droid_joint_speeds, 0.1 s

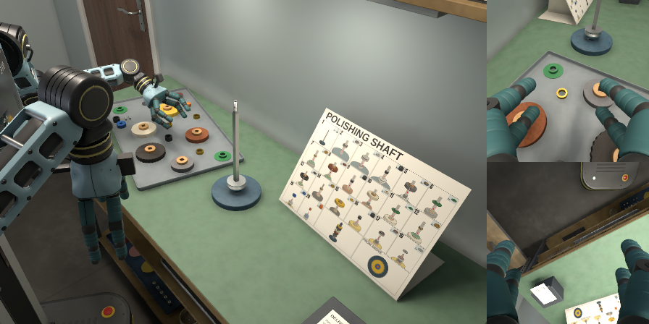R joints 49 82 -22 127 -77 115 135, 339 -332 353, 0 0 -100, 0 100 0, 112, tips 19 -66 131, 19 66 131, -19 66 131, -19 -66 131. L joints -15 39 21 96 96 -64 20, 469 360 127, 60 -62 -50, -72 -70 0, 68, tips 19 42 131, 19 -42 131, -19 -42 131, -19 42 131. Torso joints 743. Base. Camera 453 -816 812, 16 78 -60, 98 -20 0

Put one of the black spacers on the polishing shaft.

[0.00, -0.01, 0.00, 0.00, 0.00, 0.00, 0.00, 0.00, 0.000, 0.000, 0.000, 0.000, 0.000, 0.000, 0.000, 0.000, 0.000, 0.000, 0.000, 0.000, -0.25, -0.26, 0.25, -0.17, 0.01, 0.18, -0.24, 0.39, 0.000, 0.000, 0.000, 0.000, 0.000, 0.000, 0.000, 0.000, 0.000, 0.000, 0.000, 0.000, 0.000, 0.000, 0.000, 0.00]
